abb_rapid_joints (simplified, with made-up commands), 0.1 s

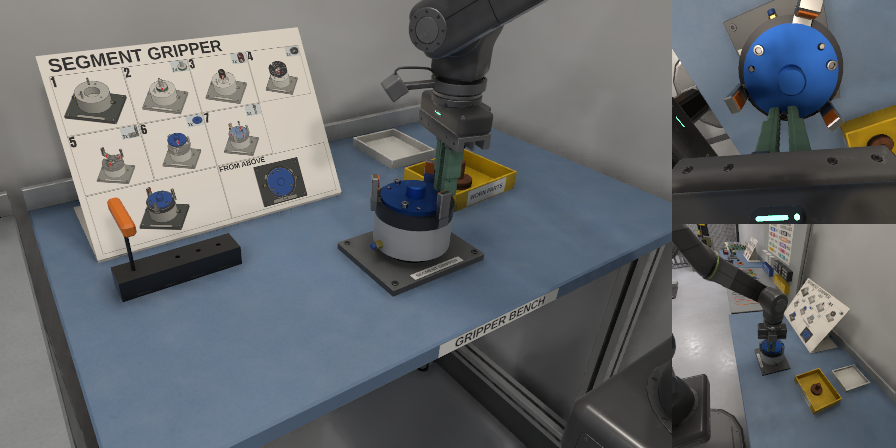R joints -20 23 101 0 56 -55, 451 71 117, 0 0 -100, 97 -26 0, 9. Torso joints 438. Base. Camera -38 579 459, 72 -48 -51, -55 -84 1
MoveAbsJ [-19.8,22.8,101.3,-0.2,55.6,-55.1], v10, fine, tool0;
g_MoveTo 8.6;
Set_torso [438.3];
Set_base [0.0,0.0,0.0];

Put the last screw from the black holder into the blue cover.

MoveAbsJ [-19.9,23.0,101.4,-0.2,55.4,-28.5], v10, fine, tool0;
g_MoveTo 0.0;
Set_base [-0.1,0.0,0.0];
